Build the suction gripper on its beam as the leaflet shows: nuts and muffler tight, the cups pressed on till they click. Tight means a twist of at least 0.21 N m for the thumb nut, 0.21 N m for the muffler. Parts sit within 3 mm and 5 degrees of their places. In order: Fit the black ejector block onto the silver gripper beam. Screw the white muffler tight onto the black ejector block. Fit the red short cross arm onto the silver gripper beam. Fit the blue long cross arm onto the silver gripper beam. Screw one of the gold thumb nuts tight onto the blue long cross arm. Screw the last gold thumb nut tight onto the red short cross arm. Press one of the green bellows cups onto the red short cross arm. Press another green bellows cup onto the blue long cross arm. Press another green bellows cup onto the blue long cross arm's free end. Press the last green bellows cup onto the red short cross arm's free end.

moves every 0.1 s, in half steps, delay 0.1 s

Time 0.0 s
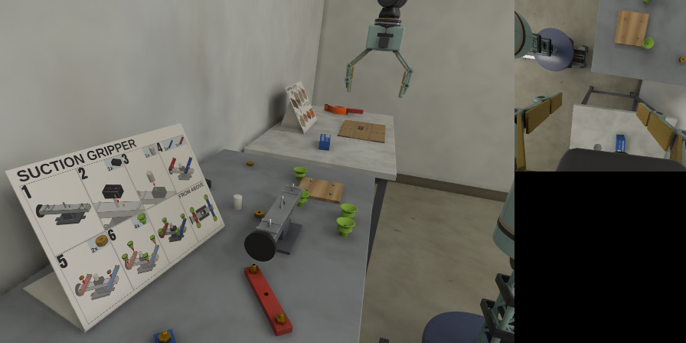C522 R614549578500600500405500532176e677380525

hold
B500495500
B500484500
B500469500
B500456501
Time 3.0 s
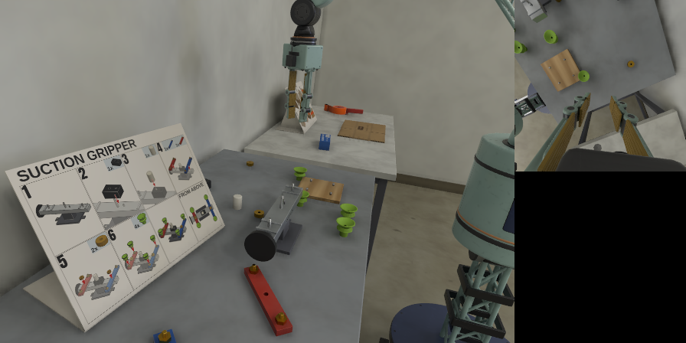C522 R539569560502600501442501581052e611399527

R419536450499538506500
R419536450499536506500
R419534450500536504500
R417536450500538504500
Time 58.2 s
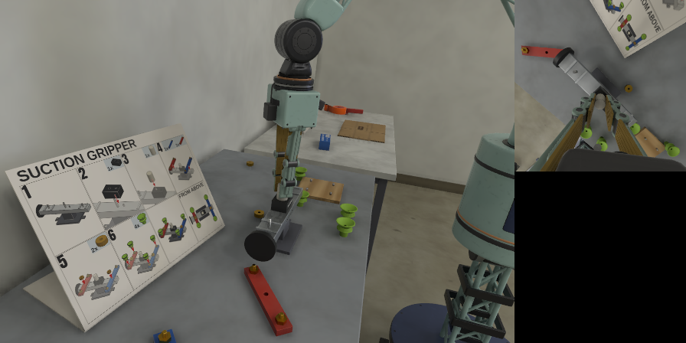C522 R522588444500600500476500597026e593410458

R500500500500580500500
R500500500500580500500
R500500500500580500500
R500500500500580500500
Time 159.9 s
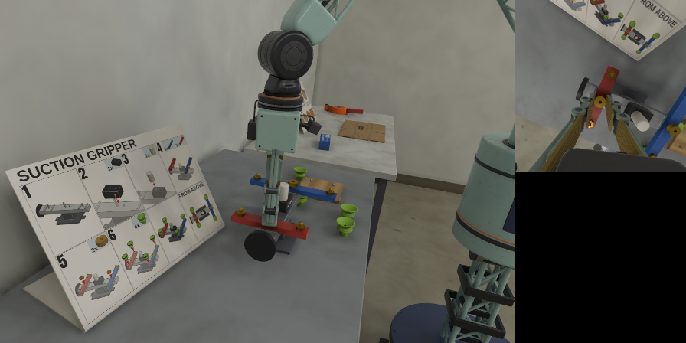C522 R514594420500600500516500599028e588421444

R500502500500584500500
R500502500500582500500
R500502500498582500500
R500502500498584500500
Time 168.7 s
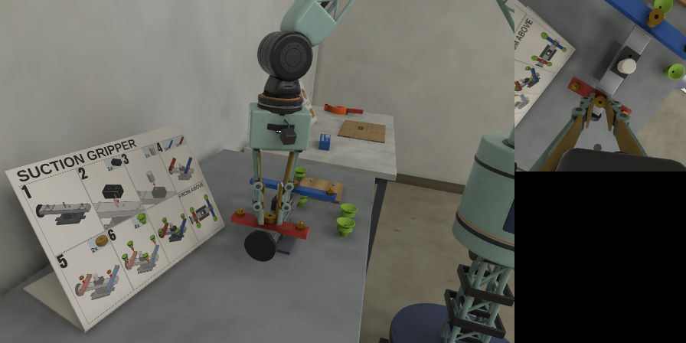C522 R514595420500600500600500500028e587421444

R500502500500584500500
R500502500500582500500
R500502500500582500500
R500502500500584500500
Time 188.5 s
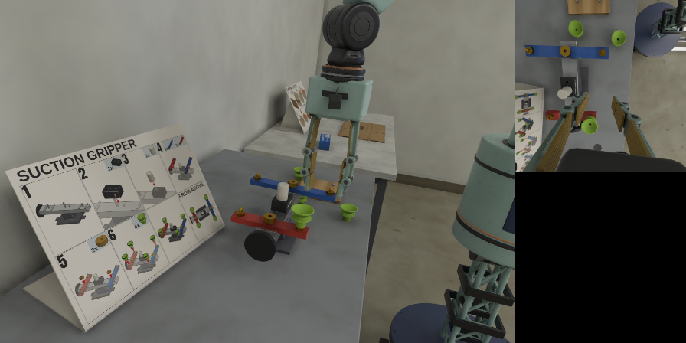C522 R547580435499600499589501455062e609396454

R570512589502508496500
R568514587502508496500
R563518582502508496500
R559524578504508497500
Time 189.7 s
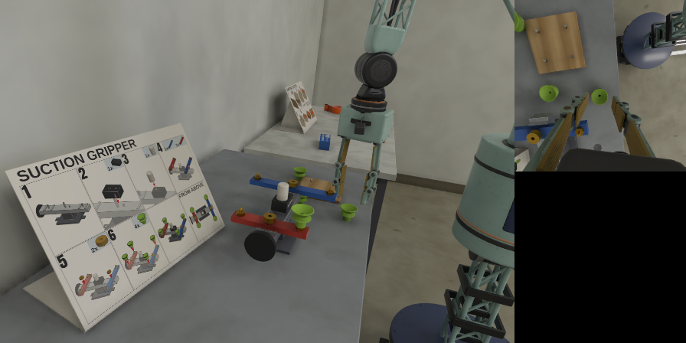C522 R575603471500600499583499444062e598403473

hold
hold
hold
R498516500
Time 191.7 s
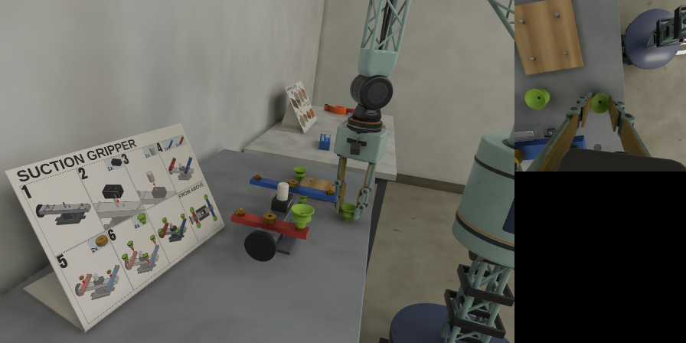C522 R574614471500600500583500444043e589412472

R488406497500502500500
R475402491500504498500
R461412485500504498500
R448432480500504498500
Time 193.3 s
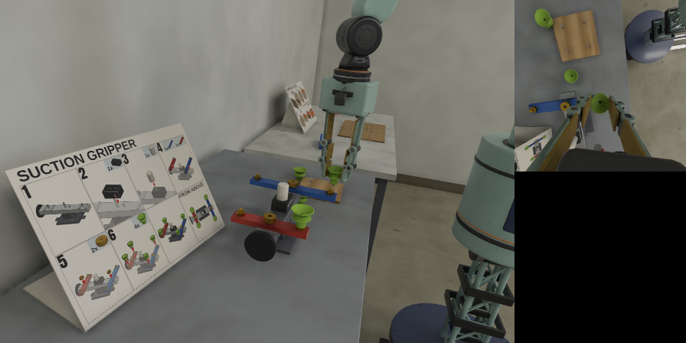C522 R559584465500600500581500441043e610393471

R498500496
R495502493
R493502491
R493502491
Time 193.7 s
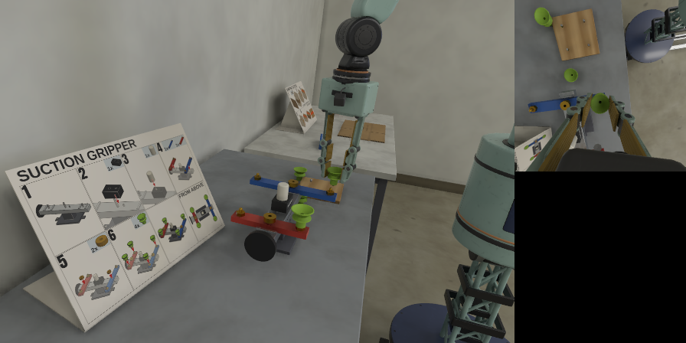C522 R559584464500600500581500441043e610393471

R495502491
R495502491
R493502491
R495504491
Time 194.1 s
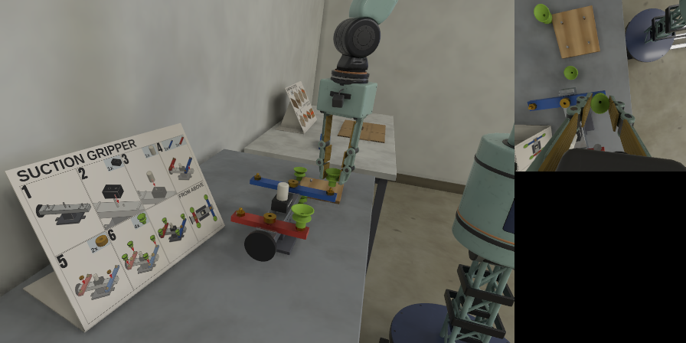C522 R557585462500600500581500441043e609394469

R497508496
R500510500
R500508500
R500508500
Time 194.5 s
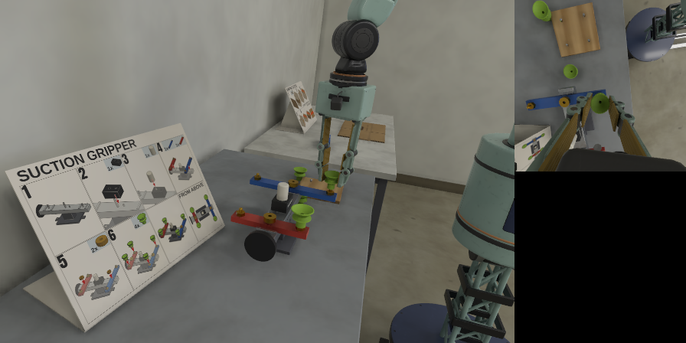C522 R557586462500600500581500441043e607395468

R500506500
R500508500
hold
R500504500
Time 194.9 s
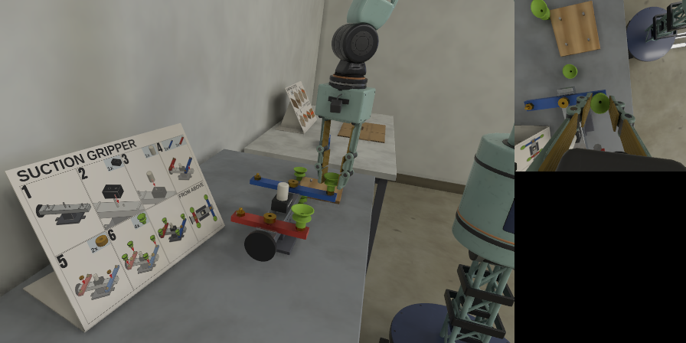C522 R557588462500600500581500441043e606396468

hold
hold
hold
R500504500500500500490
R500510500
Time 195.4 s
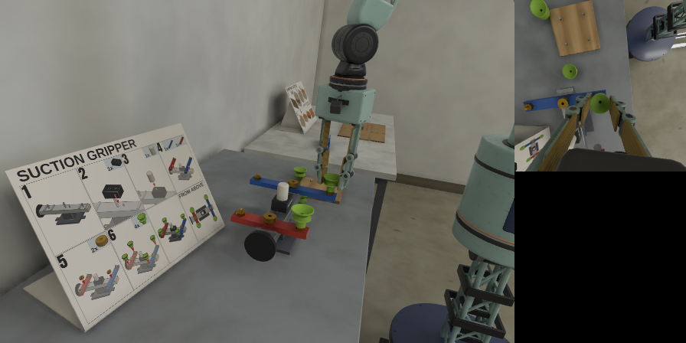C522 R557588461500600500581500441046e606396468

R500512500
R500516500
R500520500
R500520500
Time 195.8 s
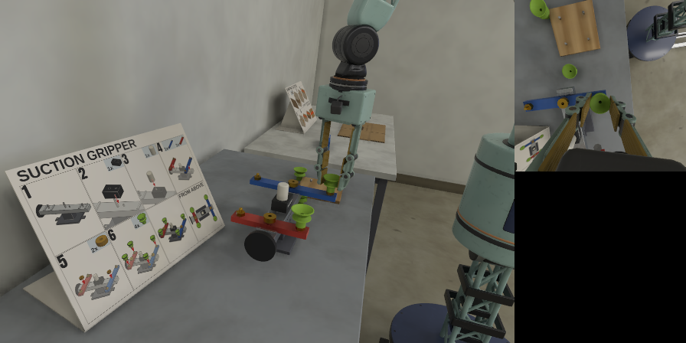C522 R557589461499600500581501441046e606397468

R500522500
hold
R500516500
R500510500
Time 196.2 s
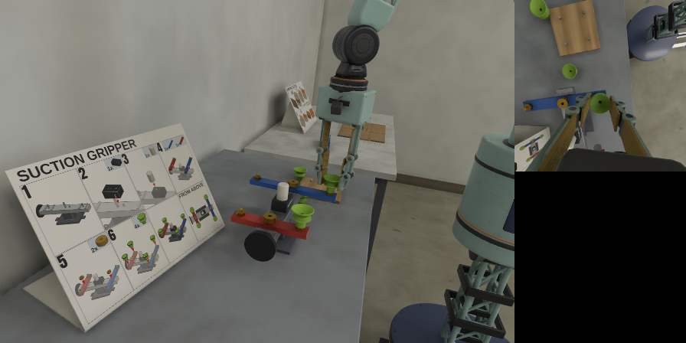C522 R557589461499600500581501441046e605397468

R500506500
R500502500
R500500500
R500498500
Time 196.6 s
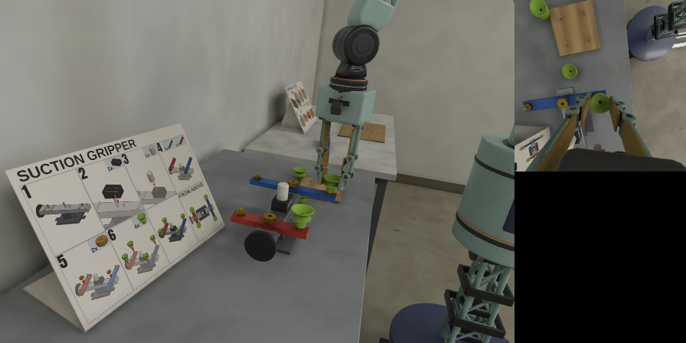C522 R557589461499600500581501441046e606397468

R500496500
hold
hold
R500500500500500498510
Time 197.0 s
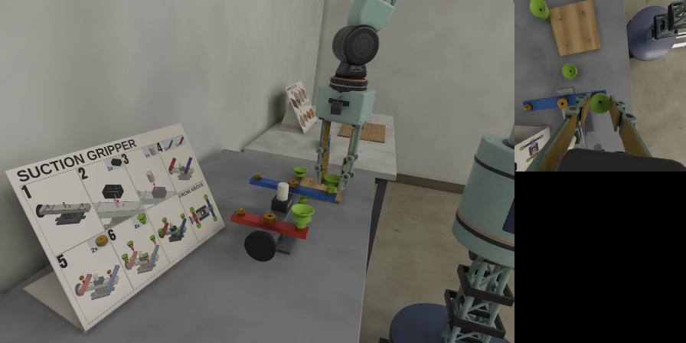C522 R557589461499600500581501441046e606397468

R500502500500500498512
hold
hold
hold
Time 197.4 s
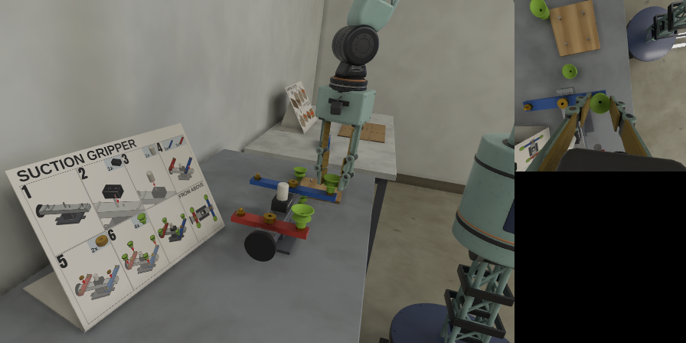C522 R557589461500600500581500441049e606397468

hold
hold
R500478502
R500456504
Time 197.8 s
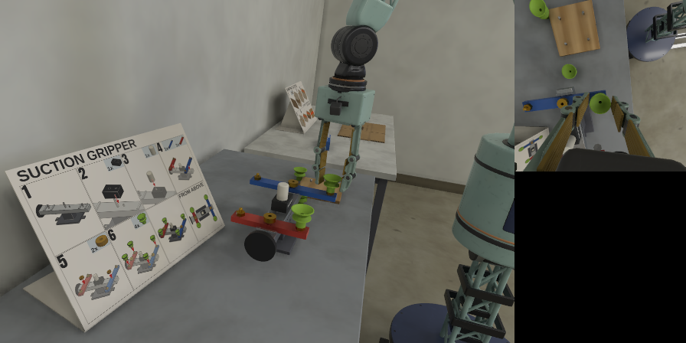C522 R557589461500600500581500441059e605397468

R500440516500498500500
R496448532500494500500
R489472557498478500500
R488500579500462498503
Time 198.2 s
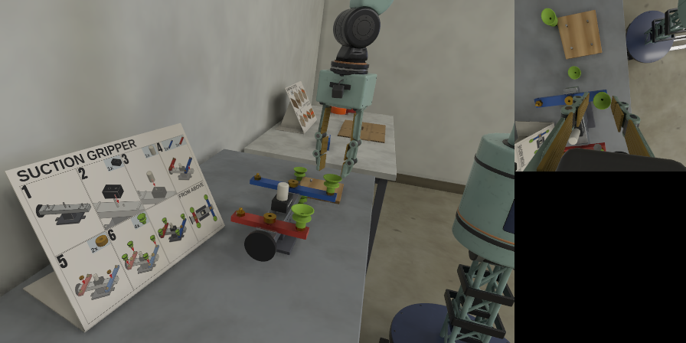C522 R556578465500600500582501443059e613390471

R485522593500448498500
R484530597500440500500
R486534601502436502500
R486536601504436502500
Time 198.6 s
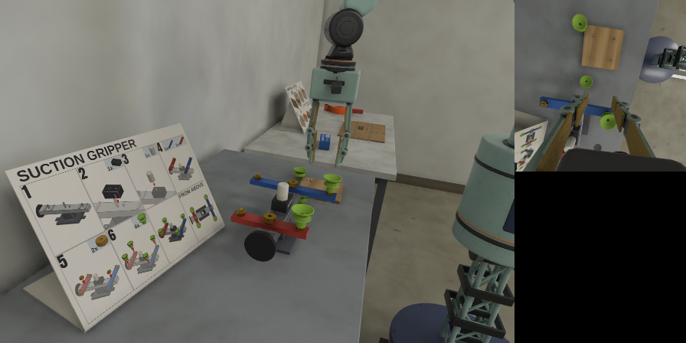C522 R554581483500600499597499475062e610393484

R486536601504436500500
R486536603504436500500
R486536603504436502500
R488534601504436502500
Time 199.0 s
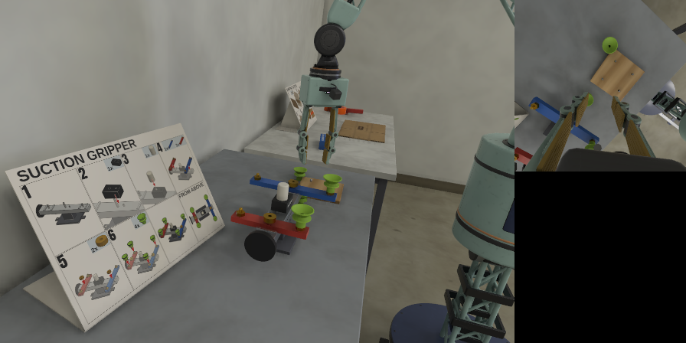C522 R550588505501600498597500523062e603399498

R486534601504436502500
R484536601504436502500
R486534599504442502500
R487534593504452500500
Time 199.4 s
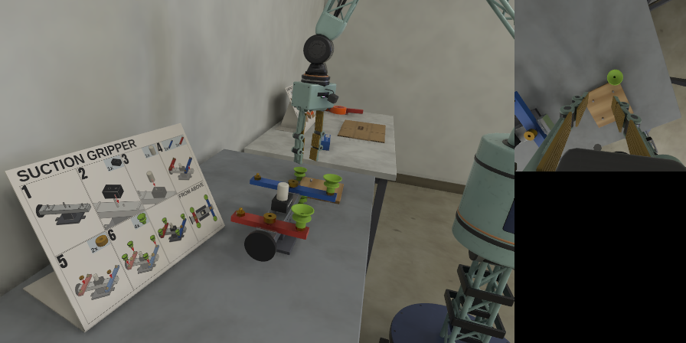C522 R548596526500600498575501566062e599406514

R489532571506468501500
R493530539506486503500
R496524514504496502500
R500516504
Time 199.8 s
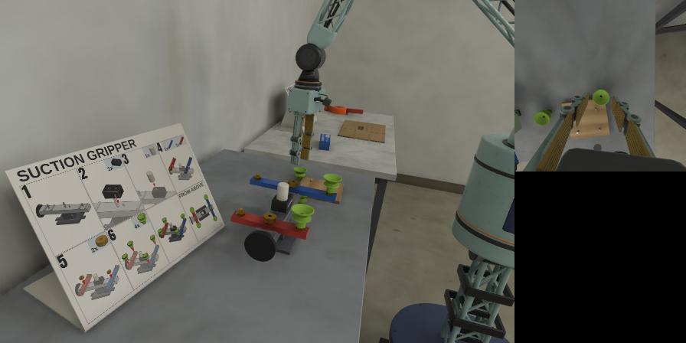C522 R545602541501600498556501583062e596413524

R500510500
hold
hold
hold
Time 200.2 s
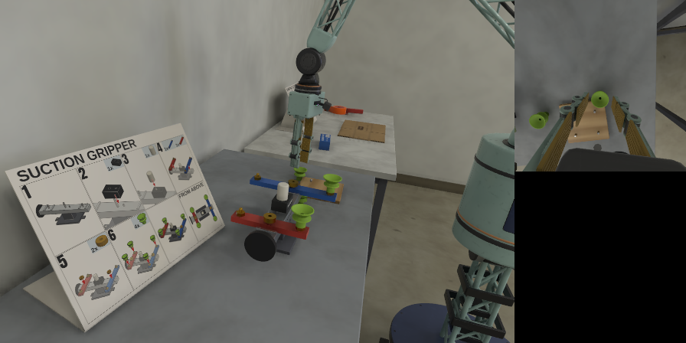C522 R546605541500600499556501583062e594414525

R500514500
R500530500
R498542500
R500542500
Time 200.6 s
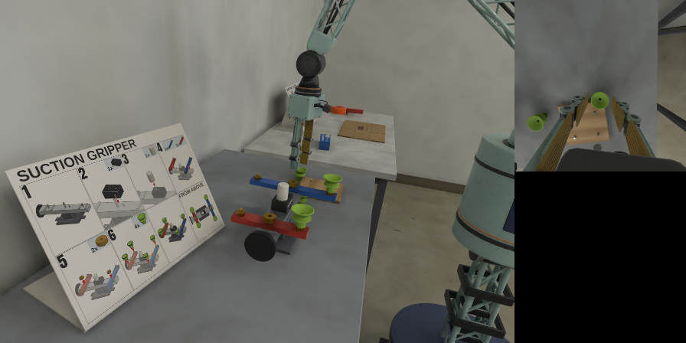C522 R546608541500600500556500583062e593416525

R500532500
R500522500502500500480
R500510500
R500506500
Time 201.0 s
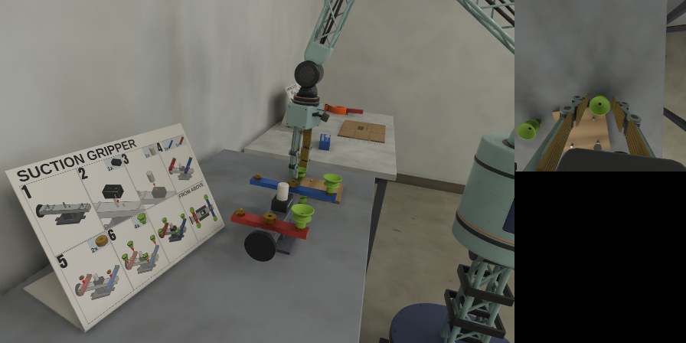C522 R545615542500600500556500583062e588421526

hold
hold
hold
hold
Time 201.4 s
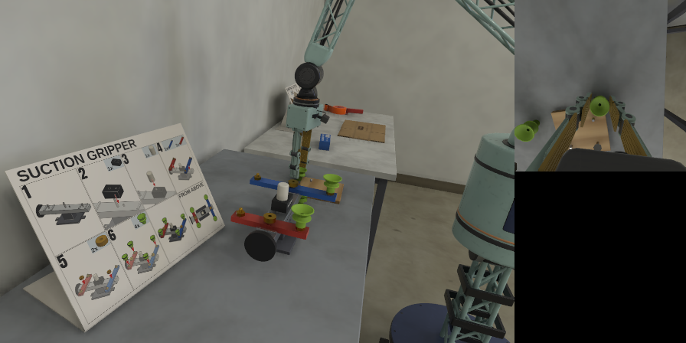C522 R545615542500600500556500583044e588422526

hold
hold
R498478498
R495456491500502500500
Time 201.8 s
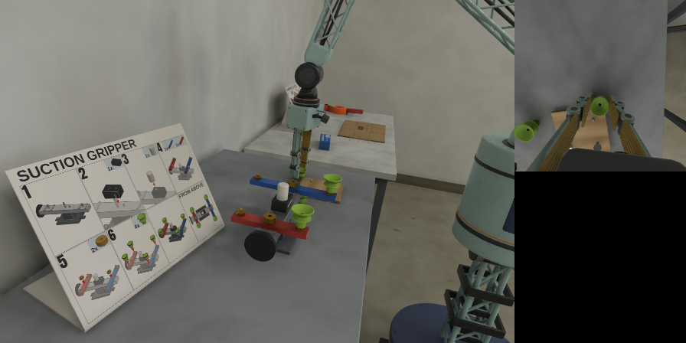C522 R545615541500600500556500583042e588422526

R481448472500514500500
R464456447500526500500
R450458428500540500500
R446458417498552500500
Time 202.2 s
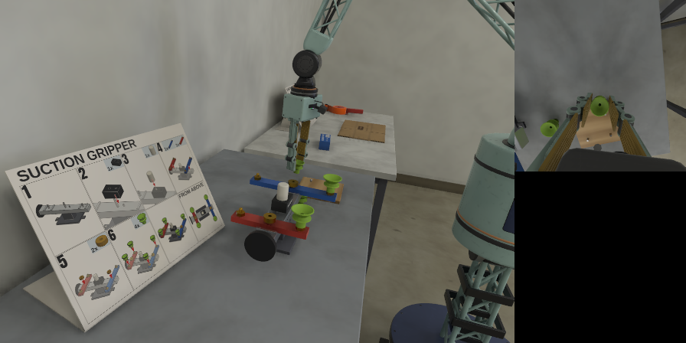C522 R540605534500600501567500574042e591415520

R440458412498558500500
R438458412498558500500
R440458410498556500500
R440460412498556502500
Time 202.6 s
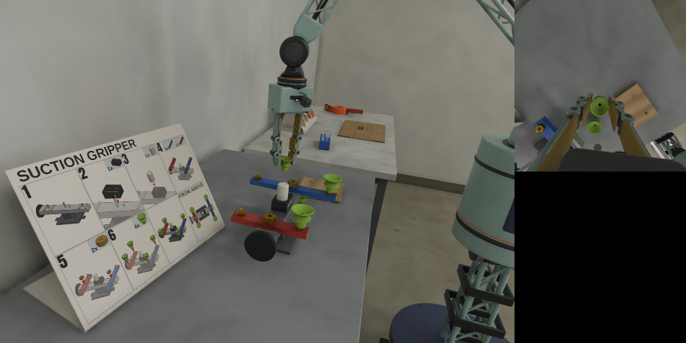C522 R527595515501600501592499540042e591412505

R440460412498558502500
R442460412498556502500
R443462419498550502500
R449466425498542502500
